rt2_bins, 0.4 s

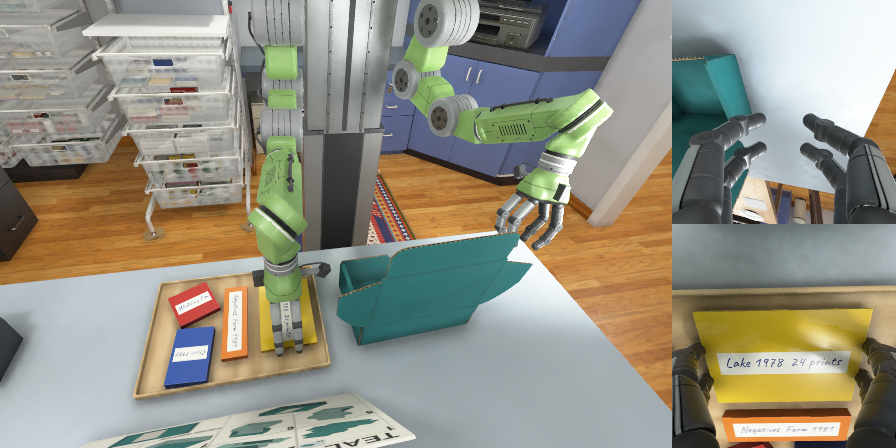R 536 -233 892, 0 0 -100, 100 3 0, 126, tips 19 -85 139, 18 85 139, -18 85 139, -18 -86 139. L 514 266 1030, 25 -20 -95, 4 98 -20, 39, tips 18 27 147, 18 -27 146, -18 -28 146, -18 27 147. Base. Camera 955 -227 1500, -74 16 -65, 17 98 5

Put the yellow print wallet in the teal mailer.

0 128 130 163 128 128 130 0 128 128 128 128 128 128 128 128 128 128 128 128 128 128 128 128 128 128 176 128 128 128 128 128 128 128 128 128 128 128 128 128 128 128
